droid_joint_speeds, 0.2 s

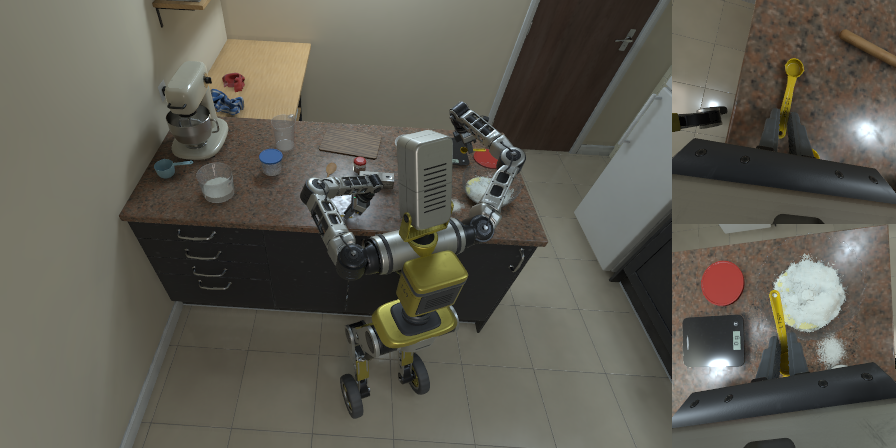R joints 124 51 -117 69 -97 109 -69, 482 -481 222, -10 -46 -88, -98 21 0, 12. L joints 98 9 -110 91 83 -95 -31, 454 78 17, 17 43 -89, 93 -37 0, 13. Torso joints 404. Base. Camera -587 522 1213, 62 -24 -74, -32 -95 3

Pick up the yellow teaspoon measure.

[0.00, 0.00, 0.00, 0.00, 0.00, 0.00, 0.00, 1.00, 0.00, 0.00, 0.00, 0.00, 0.00, 0.00, 0.00, 1.00, 0.000, 0.000, 0.000, 0.00]
